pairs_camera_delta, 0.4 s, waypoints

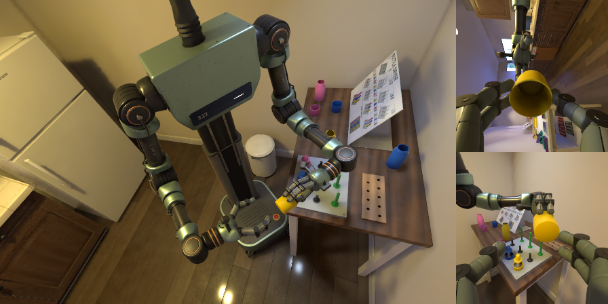R 102 195 737, 86 -46 21, 46 57 -68, 71, tips 0 -45 146, 12 44 146, -12 44 146. L 207 159 737, -82 58 -6, 32 55 77, 45, tips 0 31 145, 12 -31 147, -12 -31 147. Base. Camera 994, -23 -60 -77

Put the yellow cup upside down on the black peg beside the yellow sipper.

R: position x=+0 y=-3 z=-14 rotation rx=+6.4 ry=+1.7 rz=-1.2 grip=-1 thumb thumb_x=+0 thumb_y=+0 thumb_z=+0 index index_x=+0 index_y=+0 index_z=+0 middle middle_x=+0 middle_y=+0 middle_z=+0 | L: position x=-22 y=-16 z=-3 rotation rx=-1.9 ry=-3.5 rz=+4.7 grip=-15 thumb thumb_x=+0 thumb_y=-14 thumb_z=-3 index index_x=+0 index_y=+9 index_z=-2 middle middle_x=+0 middle_y=+11 middle_z=-2 | base forward=+0 left=+0 turn_left=+0.0
